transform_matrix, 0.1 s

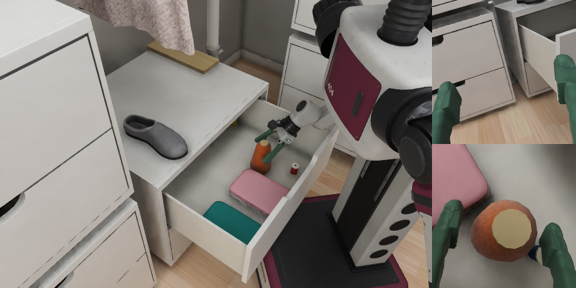R 151 -306 99, 63 1 -78, 2 -100 0, 84. L 299 326 232, 53 -84 -7, -84 -54 3, 100. Camera 461 520 1020, -12 -69 -72, -99 15 1
right matrix: 0.777 0.021 0.629 0.151 0.017 -1.000 0.013 -0.306 0.629 0.001 -0.777 0.099; gripper: 0.084
left matrix: 0.058 -0.843 0.535 0.299 -0.045 -0.537 -0.842 0.326 0.997 0.025 -0.069 0.232; gripper: 0.100

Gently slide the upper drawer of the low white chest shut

right matrix: 0.777 0.022 0.629 0.151 0.018 -1.000 0.013 -0.307 0.629 0.001 -0.777 0.125
